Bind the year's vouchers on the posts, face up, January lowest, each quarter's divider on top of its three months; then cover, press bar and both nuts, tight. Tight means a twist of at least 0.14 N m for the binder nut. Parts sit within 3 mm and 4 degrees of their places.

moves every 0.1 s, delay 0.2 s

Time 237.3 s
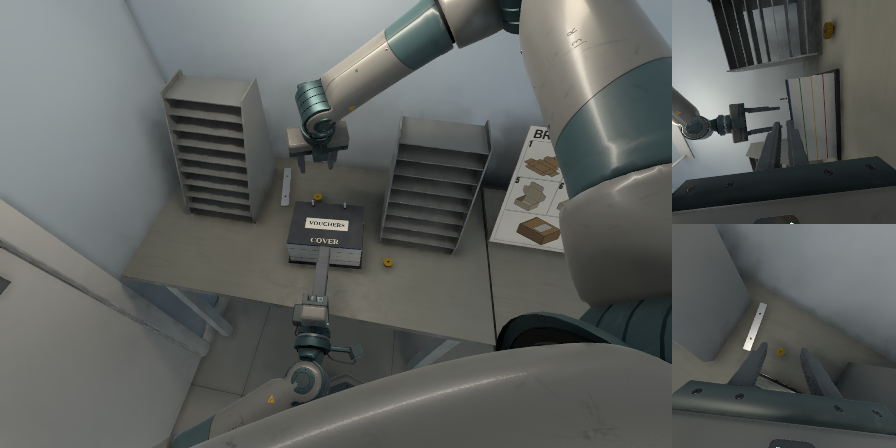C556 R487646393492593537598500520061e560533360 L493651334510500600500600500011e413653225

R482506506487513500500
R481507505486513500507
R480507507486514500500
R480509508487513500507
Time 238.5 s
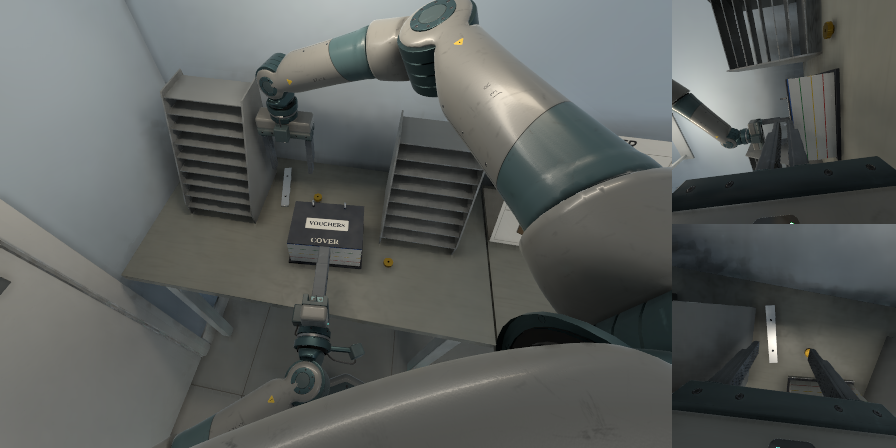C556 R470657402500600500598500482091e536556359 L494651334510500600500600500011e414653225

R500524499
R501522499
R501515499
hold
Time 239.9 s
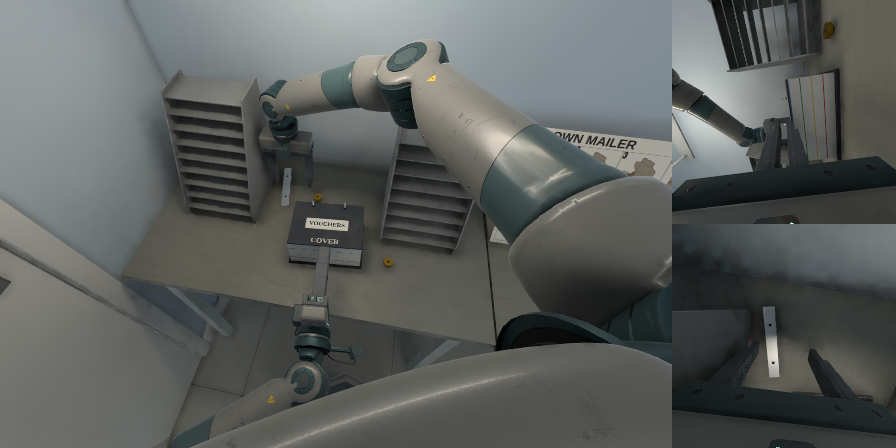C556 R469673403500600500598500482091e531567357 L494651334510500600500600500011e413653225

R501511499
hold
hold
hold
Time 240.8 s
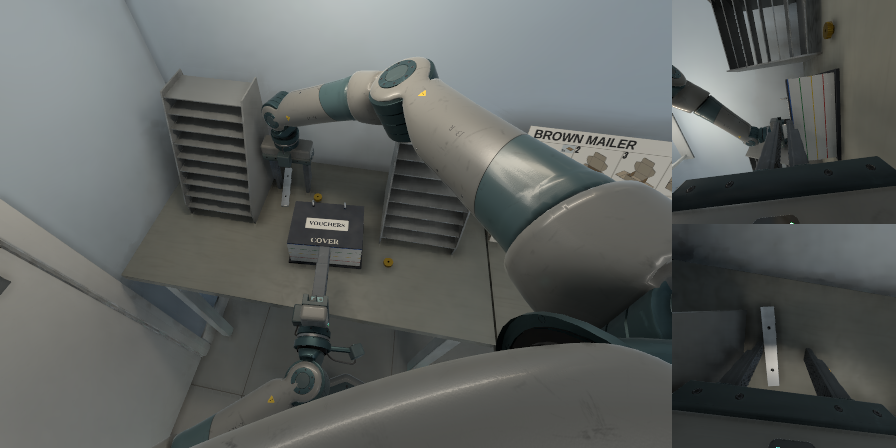C556 R469678403500600500598500482076e528572355 L494651334510500600500600500011e413653225

hold
R501499499
hold
R500499499500500500484
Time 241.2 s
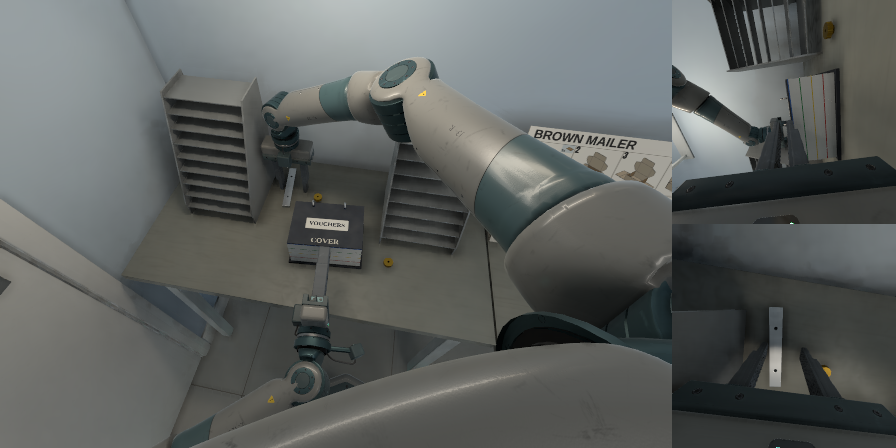C556 R469679403500600500598500482060e529572355 L494651334510500600500600500011e413653225

hold
hold
hold
R500499499500500500484
hold
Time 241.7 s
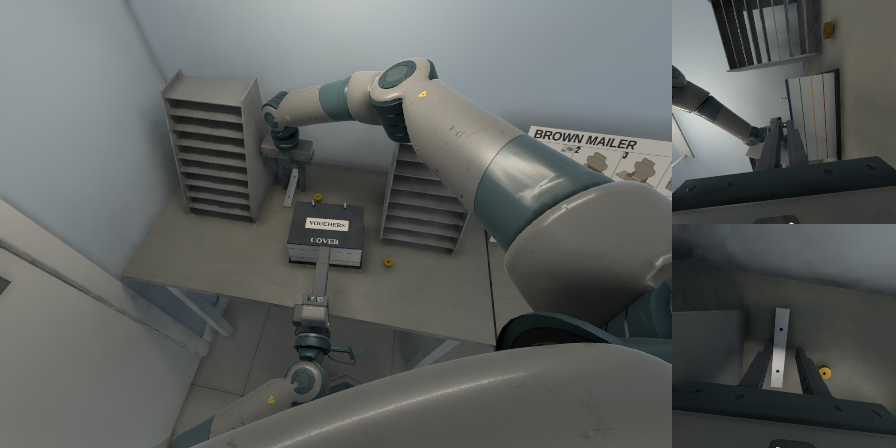C556 R469679403500600500598500482044e528573355 L494651334510500600500600500011e413653225

hold
hold
R501498498500500500472
hold
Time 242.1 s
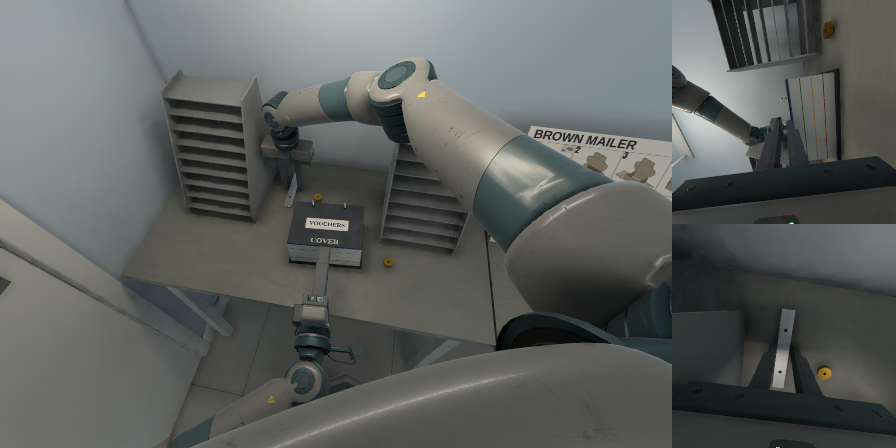C556 R469679403500600500598500482028e528573355 L494651334510500600500600500011e413653225

R501498499
hold
hold
hold
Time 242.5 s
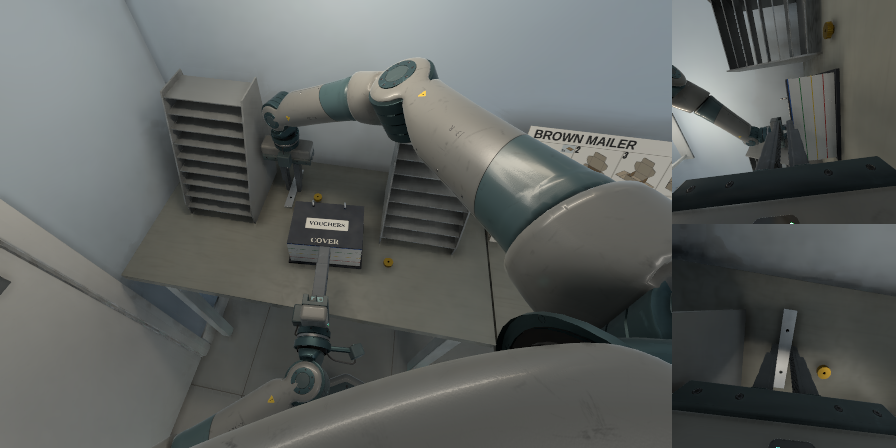C556 R469679403500600500598500482021e528573355 L494651334510500600500600500011e413653225

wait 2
R501494499
R502488498
R507479496
R512473494
R516467493
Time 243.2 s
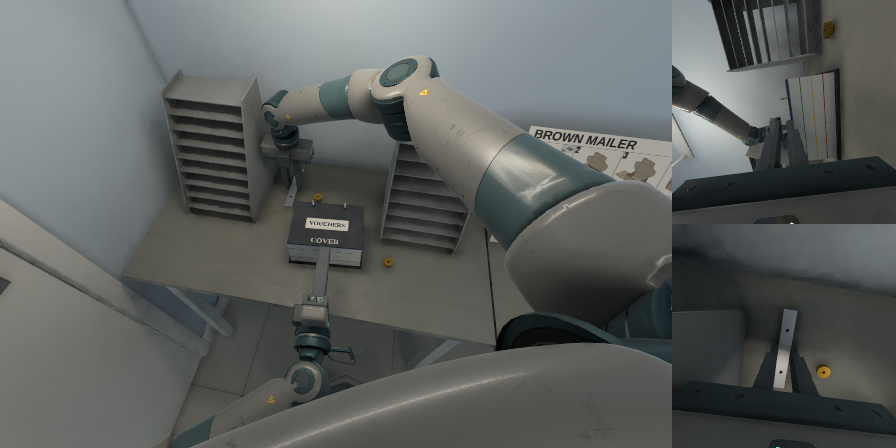C556 R469676402500600500598500482021e531570356 L494651334510500600500600500011e413653225

R517464491
R519463490e527468508
R519465489 Le500500501
R518470489499505500500
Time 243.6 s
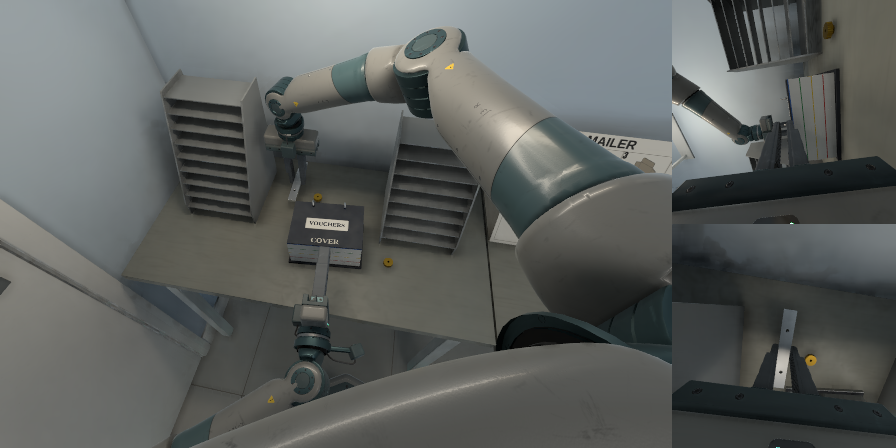C556 R473667401500600500598500482021e538562359 L494651334510500600500600500011e413653225

R516475489499511500500
R514483489500516500500
R513486491500519500500
R512487491500520500500
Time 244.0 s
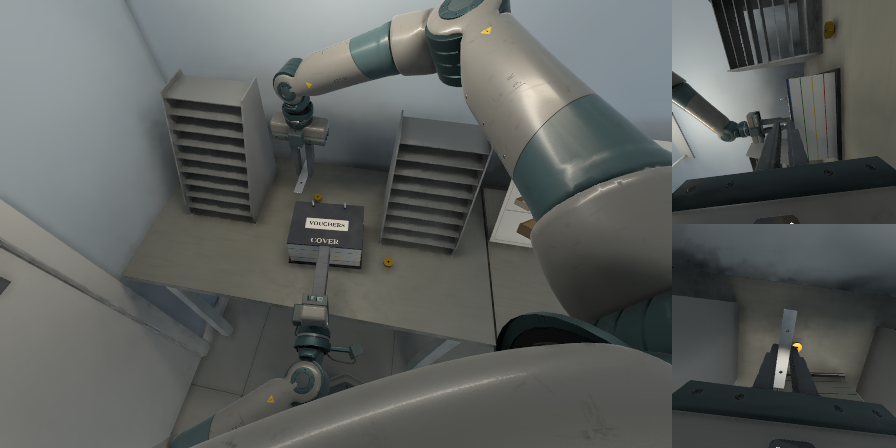C556 R480657397500600500597500476021e547551361 L493651334510500600500600500011e413653225

R513488491500521500500
R513488490500521500500
R513489490499521500500
R512489489499521500500
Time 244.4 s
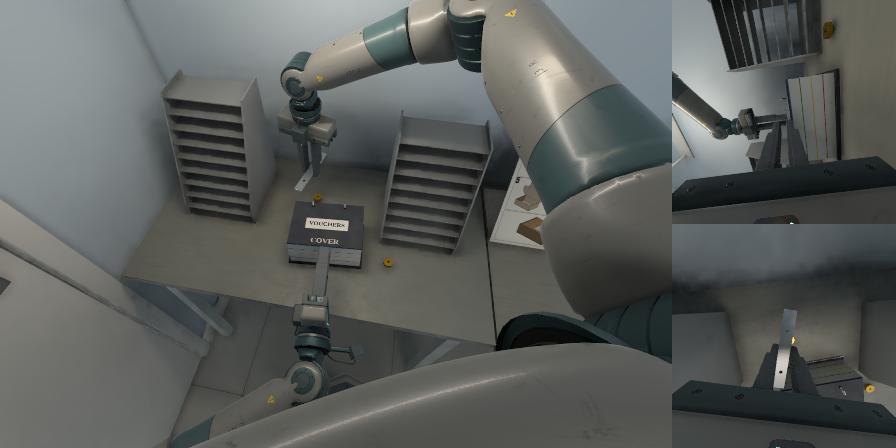C556 R484652394500600501589501454021e553546361 L493651334510500600500600500011e413653225

R512491488499521500500
R511492489500520500500
R510494489500520500500
R509496490500520500500
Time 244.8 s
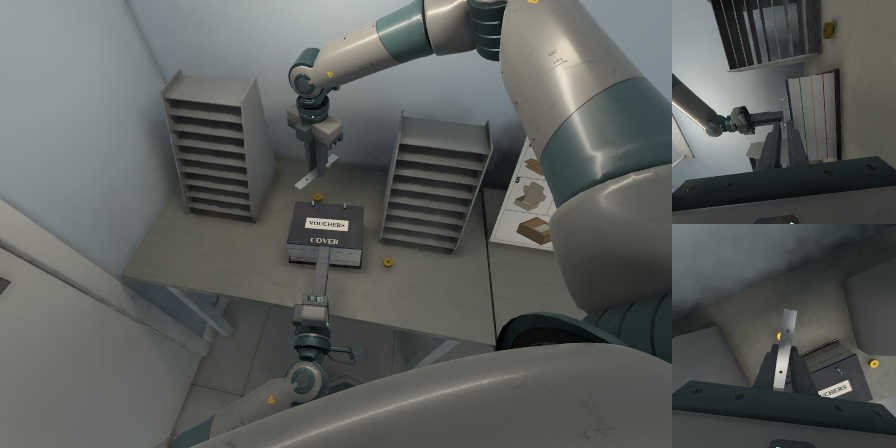C556 R489648390500600500572500430021e559541361 L493651334510500600500600500011e413653225

R507497491500520500500
R506497492500520500500
R505498492500520500500
R505499491500520500500
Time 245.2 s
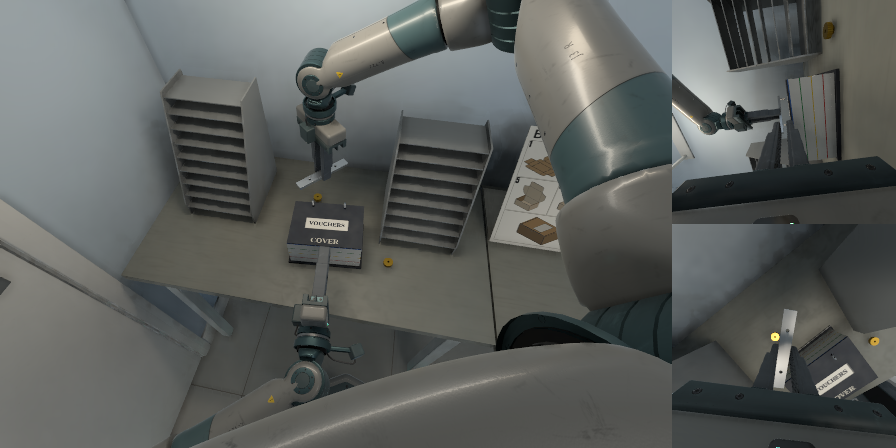C556 R492648388500600500555500417021e562539360 L493651334510500600500600500011e413653225

R505499491500520500500
R506499491500520500500
R505499491500520500500
R505500490499520500500e505502500
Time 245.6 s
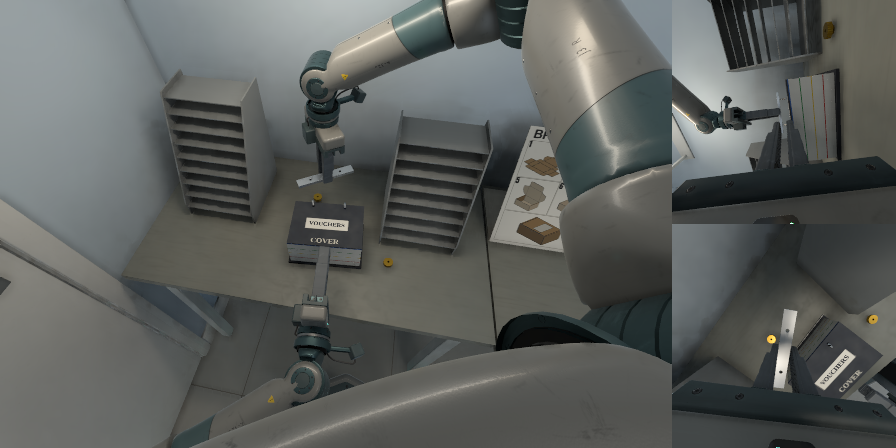C556 R494647385500600500533501406021e563538360 L493651334510500600500600500011e413653225

R505500490500520500500e508507500
R505500491500520500500
R505499491500519500500
R503499494500513500500
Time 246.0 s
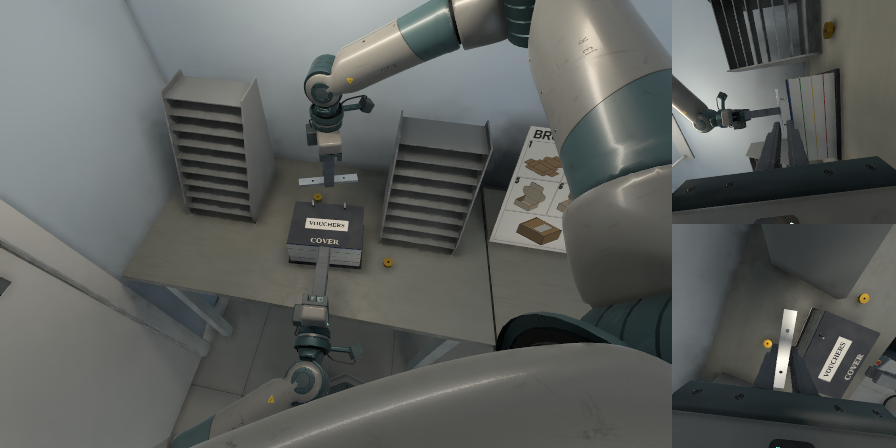C556 R495648382500600500509500400021e566538360 L493652334510500600500600500011e413653225

hold
R500499498
hold
hold
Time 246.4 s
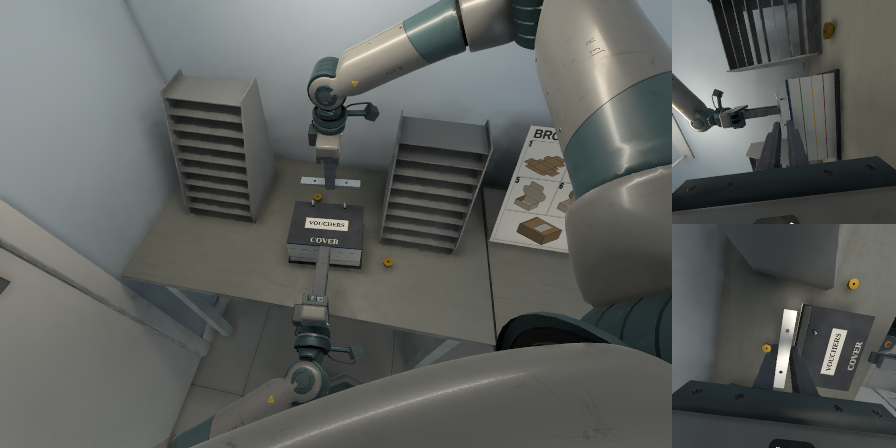C556 R497648380499600500491500400021e568538360 L493651334510500600500600500011e413653225

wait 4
R499499499
hold
hold
R499499491
R499499483500501500500
R498498478
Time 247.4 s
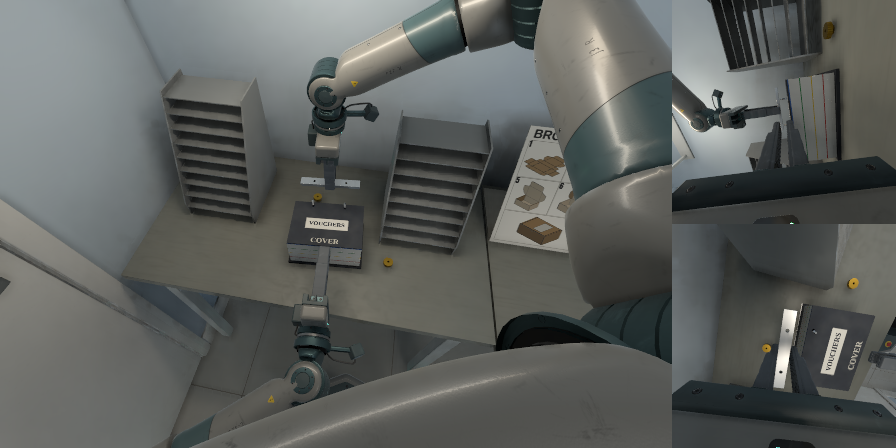C556 R496648379500600500491500400021e568538360 L493651334510500600500600500011e413653225

R498498476
R497498476
R498499477
R498499482
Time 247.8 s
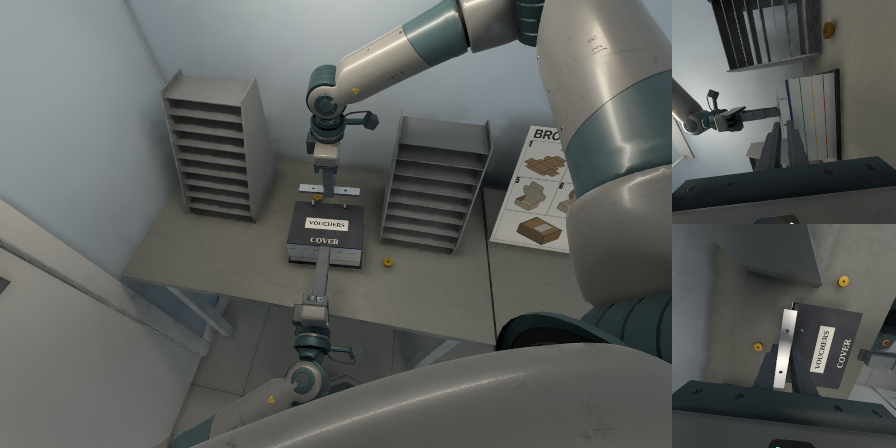C556 R496648373500600500490500400021e568537360 L493651334510500600500600500011e413653225

R499499487
R499499493499501500500
hold
hold
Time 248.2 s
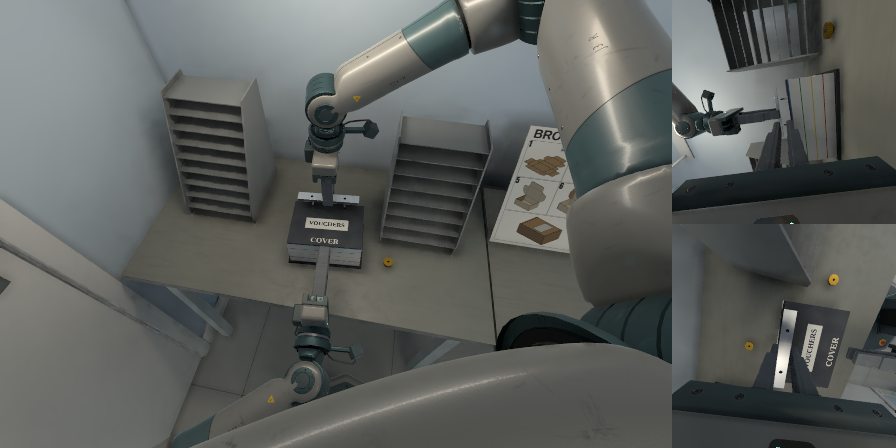C556 R495648367500600500490500400021e568536360 L493651334510500600500600500011e413653225

hold
hold
R500498498501500500500
hold
hold
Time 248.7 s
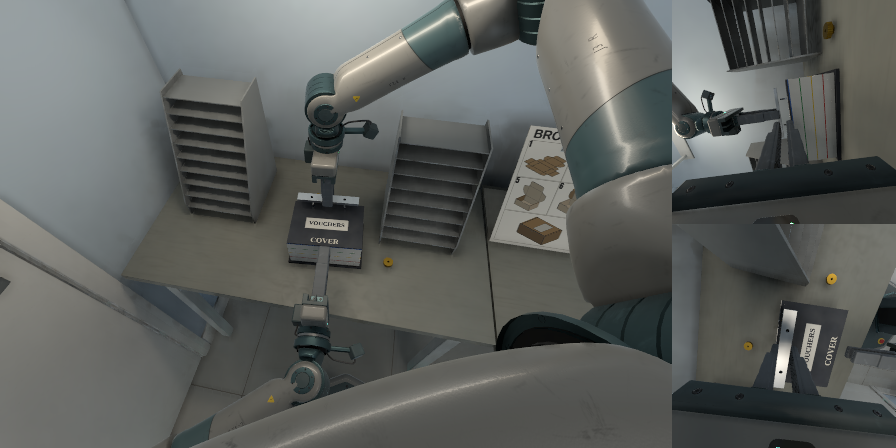C556 R495648367500600499490499401021e568536360 L493651334510500600500600500011e413653225

hold
R501500500
R501501500
R501503499
R501504499
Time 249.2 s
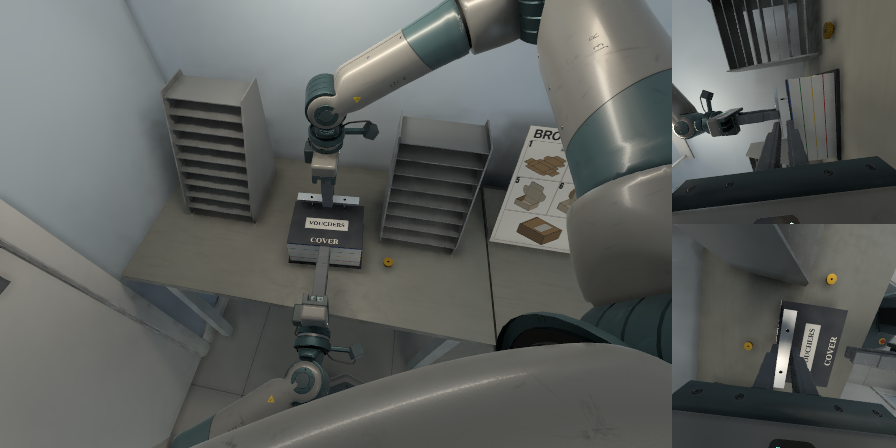C556 R495648367500600500490500401021e568536359 L493651334510500600500600500011e413653225

R500504499
R500504499
R500503499
R500504499
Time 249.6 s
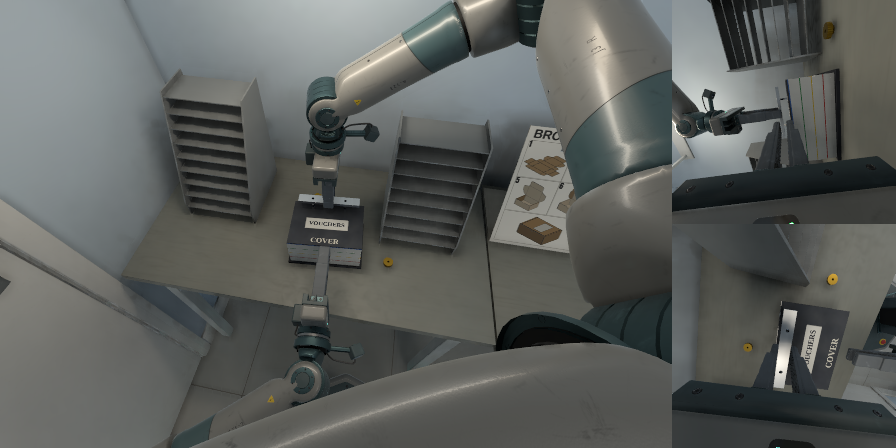C556 R496649367500600500490500401021e568537360 L493651334510500600500600500011e413653225

R500504499
R500504498
hold
hold
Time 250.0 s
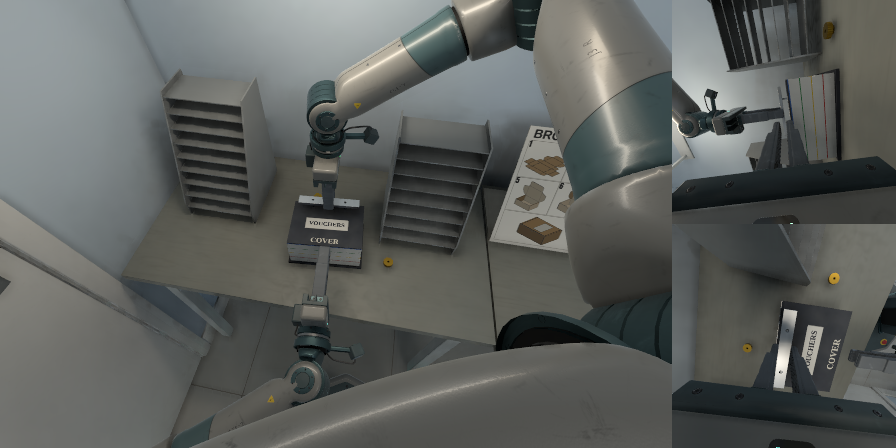C556 R496651367500600500490500401021e568538360 L493651334510500600500600500011e413653225

hold
R500501499
R500504499
R500506499
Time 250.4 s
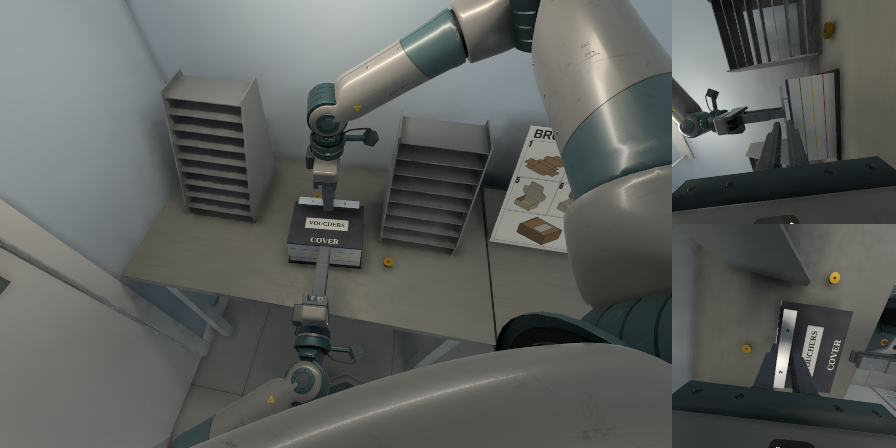C556 R496652367499600500490500401021e567539360 L493651334510500600500600500011e413653225

R500505499
R500504499
R500503499
R500502499
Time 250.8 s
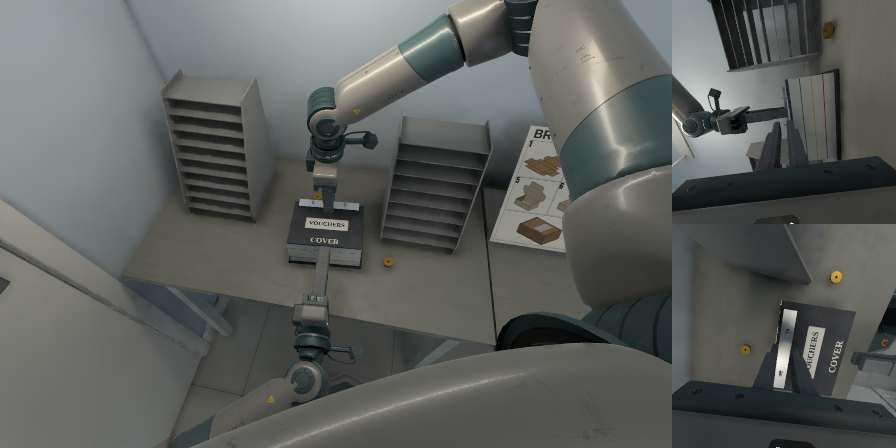C556 R496654367500600500490500401021e567540360 L493651334510500600500600500011e413653225

hold
hold
R500500499500500500515
R500500499500500500511
hold
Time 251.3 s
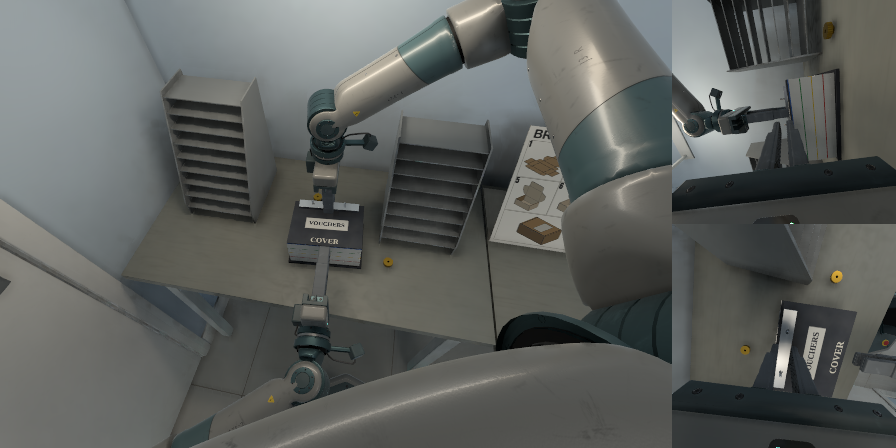C556 R496655367500600500490500401021e567541360 L493651334510500600500600500011e413653225

hold
R500499499500500500510
hold
hold
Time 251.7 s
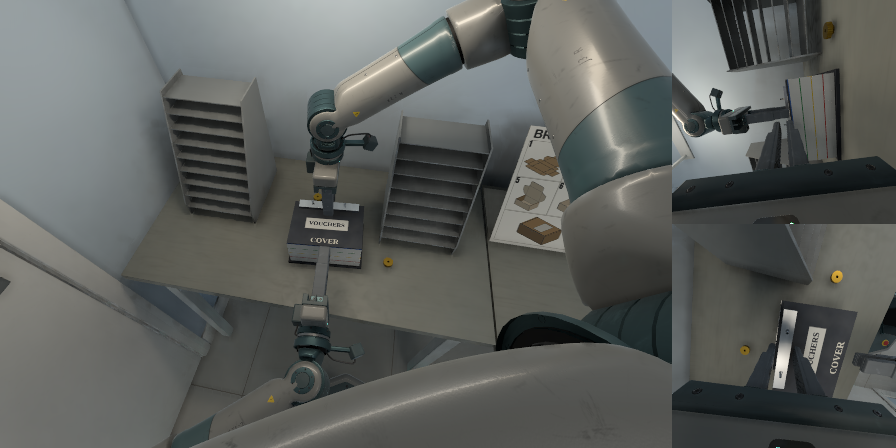C556 R496655367500600500490500401032e567541360 L493651334510500600500600500011e413653225

hold
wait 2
R500491499
R500482499500500500505
R499477500500499500500
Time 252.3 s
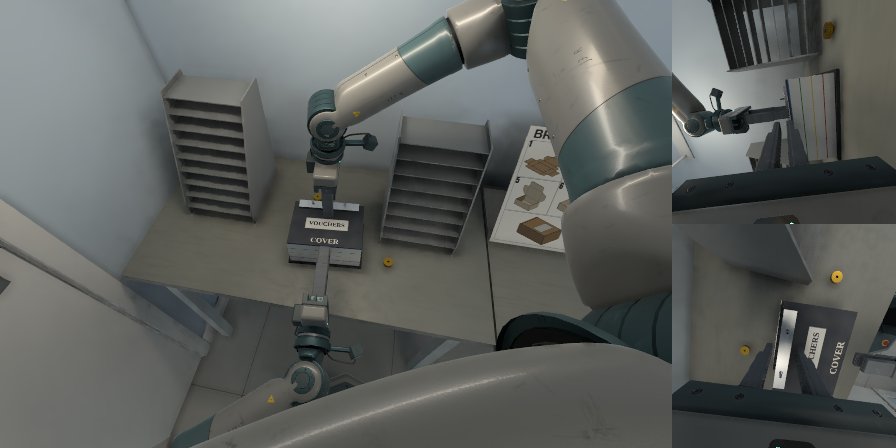C556 R496655367500600500490500401042e567541360 L493651334510500600500600500011e413653225

R499478501500498500497e500486498
R498485502500492500500
R498491504500486500500
R497495505500481500500
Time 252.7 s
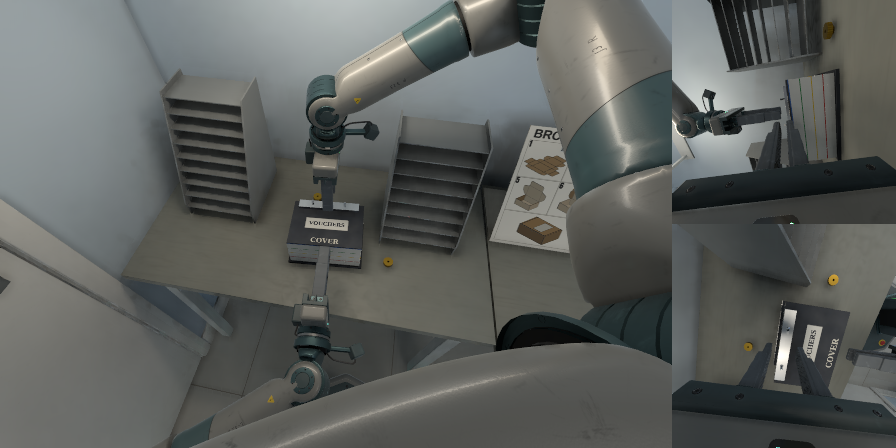C556 R496648367500600500491500400044e568537360 L493651334510500600500600500011e413653225

R498497506500479500500
R498498507500479500500
R497499507500479500500
R497499507501479500500
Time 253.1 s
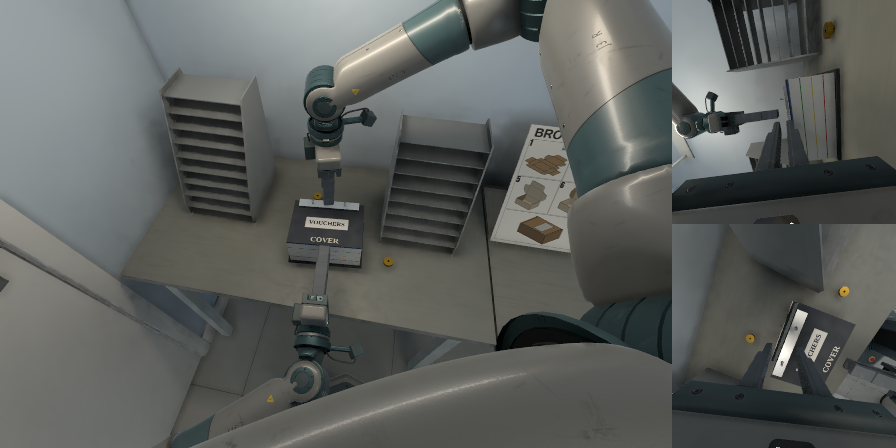C556 R495646370499600500517500401044e568536359 L493650334510500600500600500011e413653225

R497499507501479500500
R497499508501479500500e494501501
R497499508500479500504
R497499507500479500500
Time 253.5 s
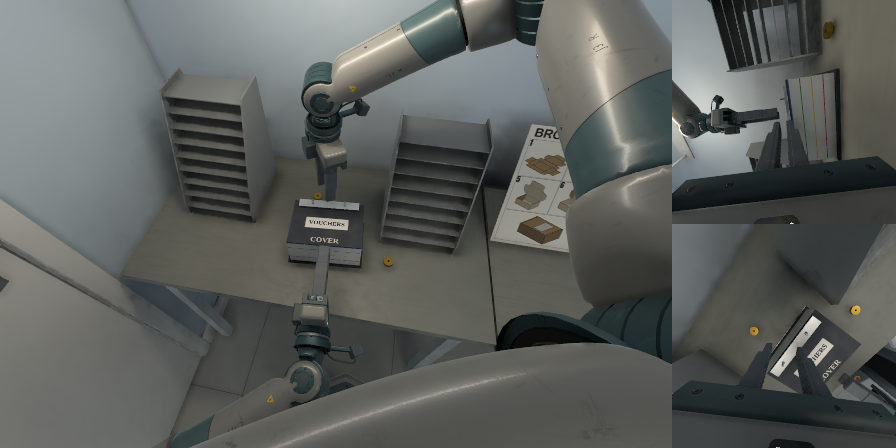C556 R494646373499600500539500408044e568537360 L493651334510500600500600500011e413653225

R497499507500480500500
R497499507500480500497
R497500507500480500500
R497501507501479500500
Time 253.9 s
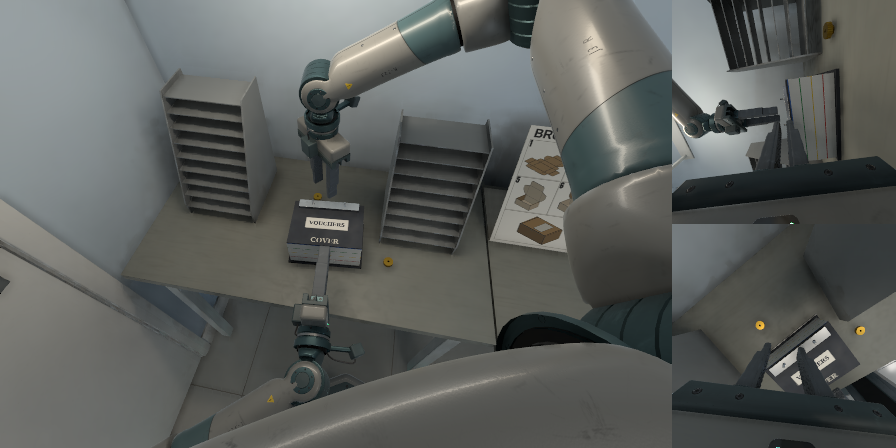C556 R493646375499600500561500421048e566538360 L493651334510500600500600500011e413653225

R497501507501479500500
R497500507501479500500
R497500507500479500500
R497501506500479500500e493503501
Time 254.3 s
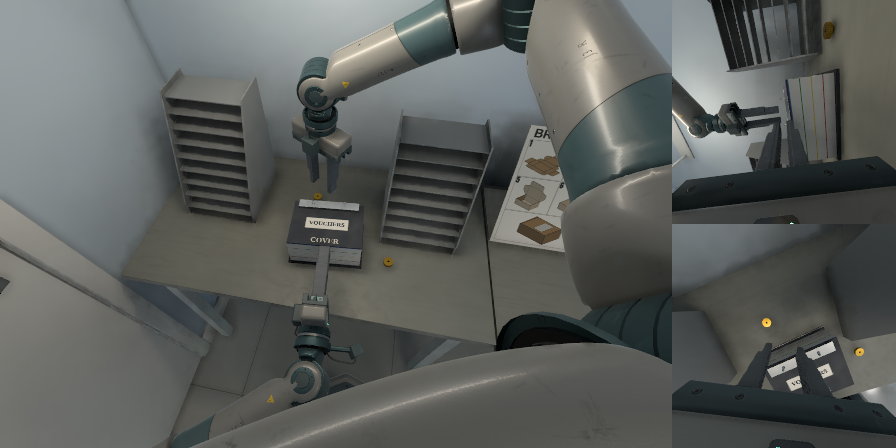C556 R492647379500600500581500441045e565540360 L493651334510500600500600500011e413653225

R497502507500480500500
R497502506500480500500
R497502506501479500500
R497502506501479500500
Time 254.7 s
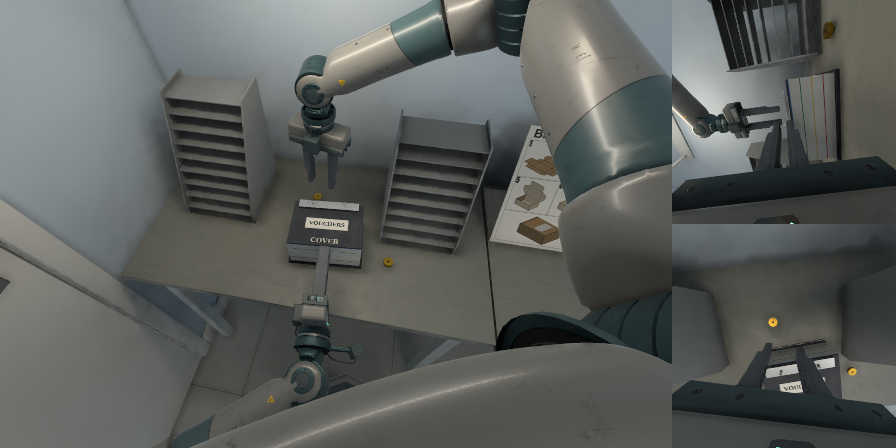C556 R491647381500600500592500460045e564540360 L493651334510500600500600500011e413653225

R497502506501479500500
R497502506500479500500
R497502506500479500500
R497503506500480500500
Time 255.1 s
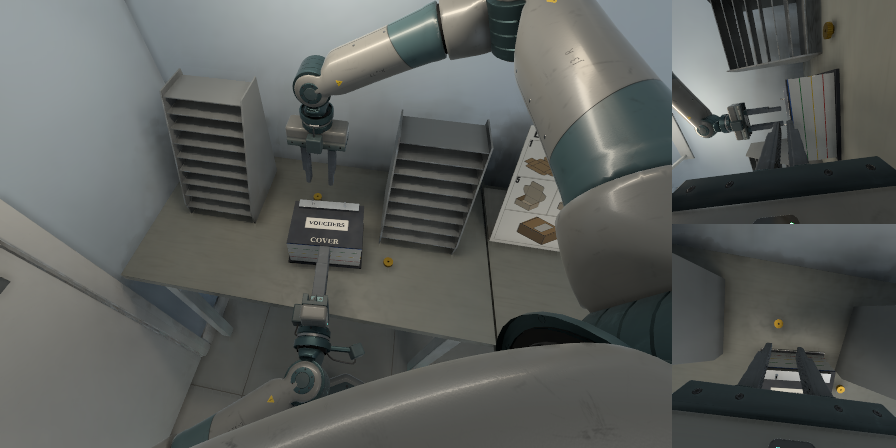C556 R490649384499600500599501485045e563542361 L493651334510500600500600500011e413653225

R497503506500480500500
R498503506500479500500
R498503506501479500500
R497503505501479500500
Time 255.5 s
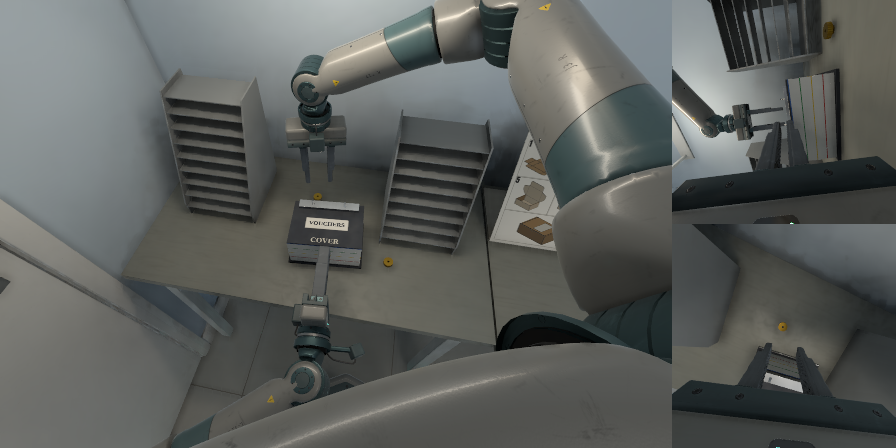C556 R489650386500600499599501511045e562545361 L493651334510500600500600500011e413653225

R497504504501479500500e492504500
R497504504500479500500 Le500498501
R498504504500480500500
R498505505500480500500
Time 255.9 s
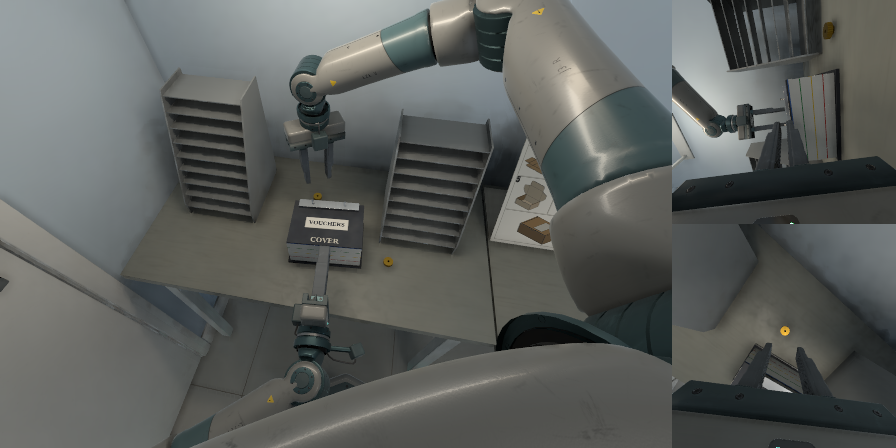C556 R488650388500600500593500536045e560545361 L493650334510500600500600500011e413652225

R498511504501480500500
R498515504501479500500
R498517504500479500500
R499518503500479500500
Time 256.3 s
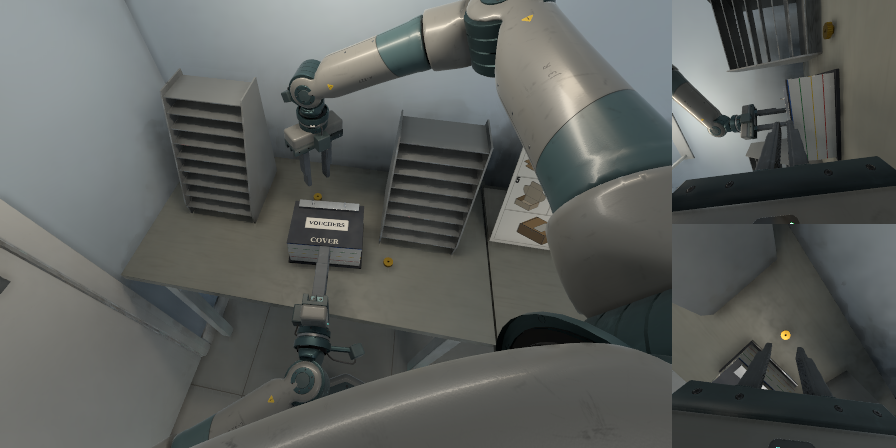C556 R487655390500600500581500558045e558548361 L493651334510500600500600500011e413653225

R500519502500479500500
R500519502501479500500
R499520501501479500500
R498518501501480500500
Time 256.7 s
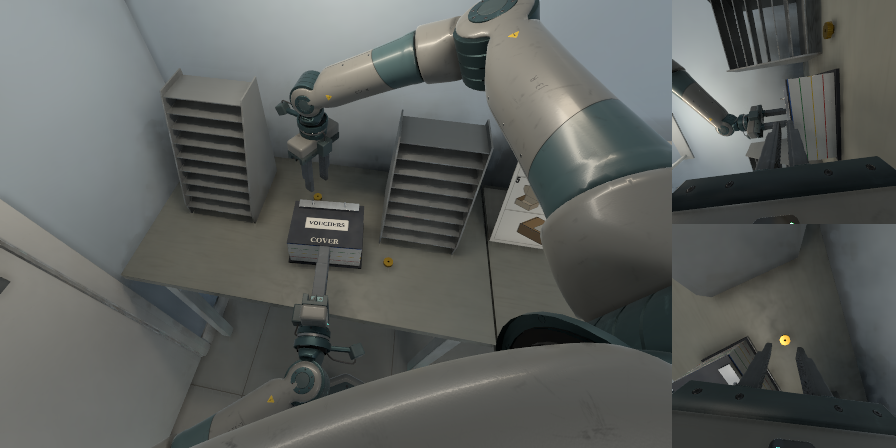C556 R487661391500600499564501577045e556553361 L493651334510500600500600500011e413653225

R499514500500485500500e498520498
R500508500500491500500
hold
hold
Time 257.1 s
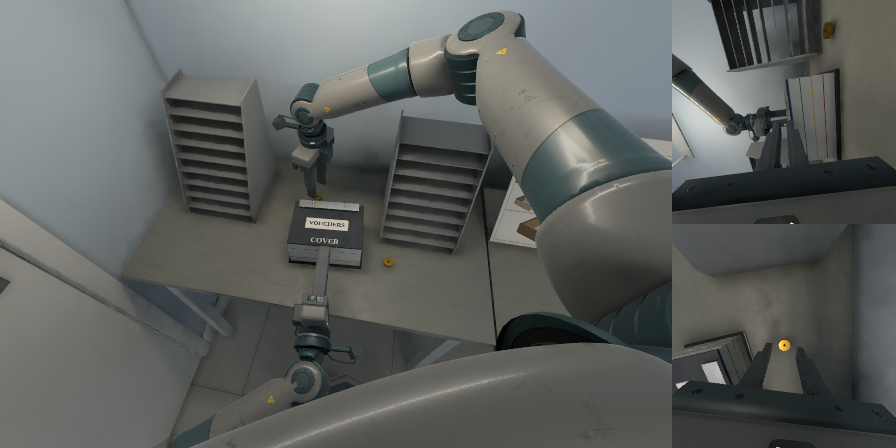C556 R487668392500600499544501590045e555561360 L493651334510500600500600500011e413653225

hold
hold
R500501499501503500500
R500504500501507500500
R500507499500509500500
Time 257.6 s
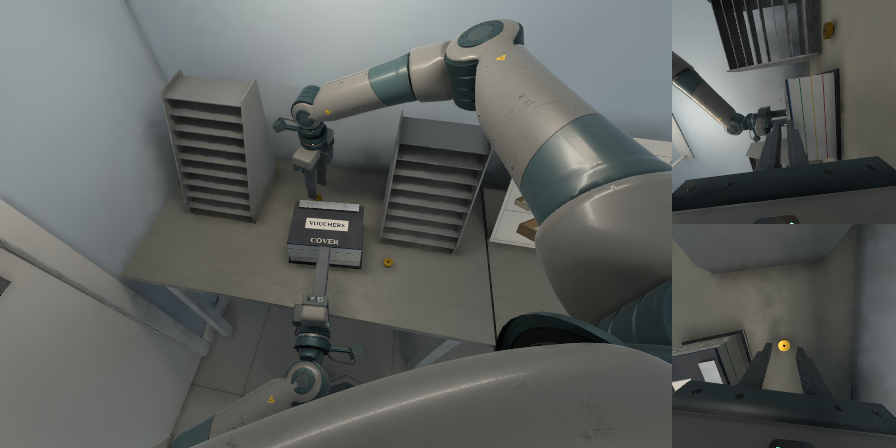C556 R487669392500600500544500590045e555562360 L493652334510500600500600500011e413653225

R500507499500510500500
R500507499500509500500
R500506499500509500500
R499504499500506500500
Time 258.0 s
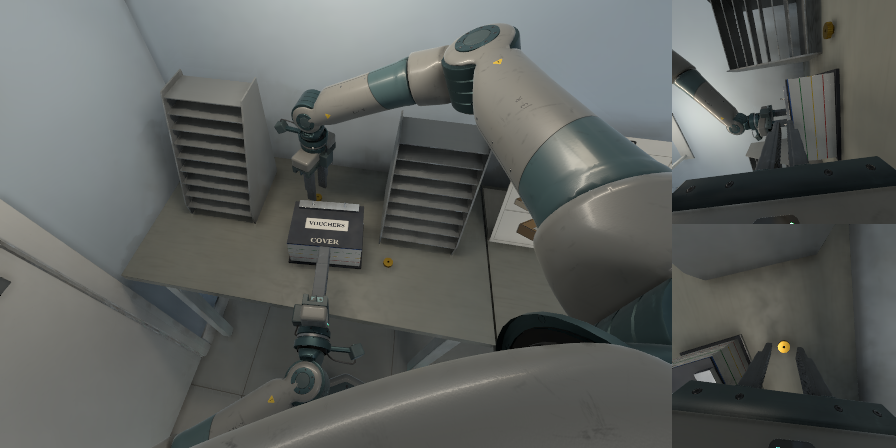C556 R487671392500600500553500585045e555563360 L493652334510500600500600500011e413653225

hold
hold
hold
hold
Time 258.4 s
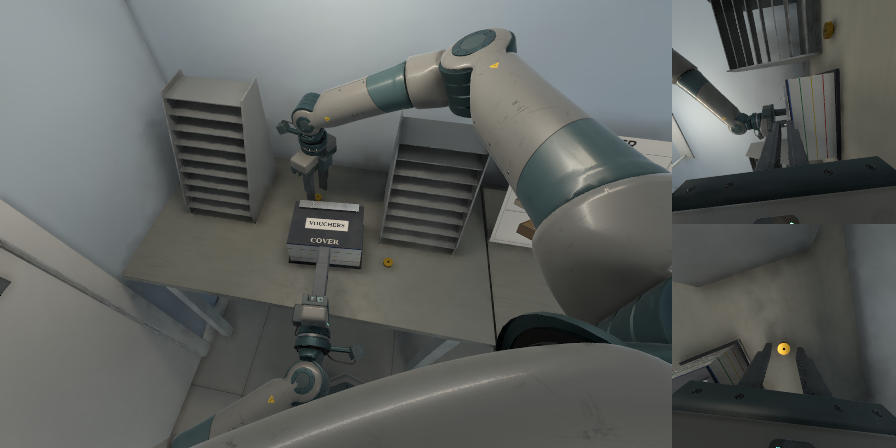C556 R487673392500600500559500581045e554564360 L493652334510500600500600500011e413653225

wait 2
R501504499
R501508498
R501511498
R500511498
R500509499
